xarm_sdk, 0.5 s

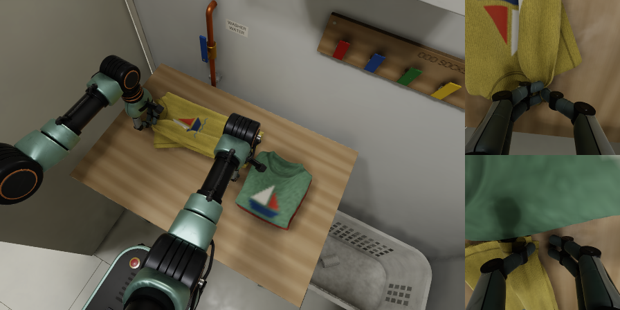R 571 -163 820, 1 0 -100, -99 11 0, 20, tips 0 -20 145, 12 18 147, -12 16 146. L 573 155 833, 4 -4 -100, -100 -4 -3, 0, tips 0 6 142, 12 -6 144, -12 -8 144. Base. Camera 288 -278 1608, 36 17 -91, 47 -88 2
right.set_servo_cartesian([570.8, -163.1, 819.8, -179.7, 0.3, -96.1])
right.set_gripper_position(132)
right.move_thumb(0.0, -19.7, 144.9)
right.move_index(11.5, 18.4, 146.9)
right.move_middle(-11.5, 15.6, 146.3)
left.set_servo_cartesian([572.9, 154.8, 833.3, -178.0, -2.1, -87.6])
left.set_gripper_position(0)
left.move_thumb(0.0, 5.7, 141.9)
left.move_index(11.5, -6.2, 144.4)
left.move_middle(-11.5, -7.8, 144.5)
base.move(0.0, 0.0, 0.0)

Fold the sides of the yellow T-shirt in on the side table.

right.set_servo_cartesian([565.0, -163.9, 817.0, -180.3, -0.1, -95.6])
right.set_gripper_position(302)
right.move_thumb(0.0, -38.4, 145.7)
right.move_index(11.5, 25.7, 146.4)
right.move_middle(-11.5, 25.6, 146.4)
left.set_servo_cartesian([573.8, 154.6, 833.1, -178.0, -2.1, -87.6])
left.move_thumb(0.0, -13.8, 129.4)
left.move_index(11.5, 10.4, 135.7)
left.move_middle(-11.5, 10.2, 135.4)
base.move(0.1, 0.0, 0.0)
